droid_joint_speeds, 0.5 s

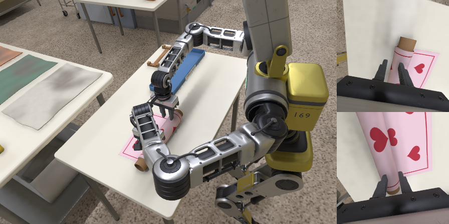R joints 95 14 -100 91 -85 82 2, 428 -5 884, 0 -1 -100, 96 -27 0, 30. L joints 101 46 -106 106 95 -80 -47, 434 191 897, 0 0 -100, 96 -27 0, 30. Torso joints 360. Base. Camera 137 688 1668, 27 -65 -71, -96 -25 -13

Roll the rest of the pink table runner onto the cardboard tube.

[-0.01, -0.01, 0.00, -0.11, 0.01, 0.01, -0.10, 0.72, -0.04, -0.01, -0.01, -0.01, -0.04, 0.03, 0.01, 0.73, 0.000, 0.000, 0.000, 0.000]
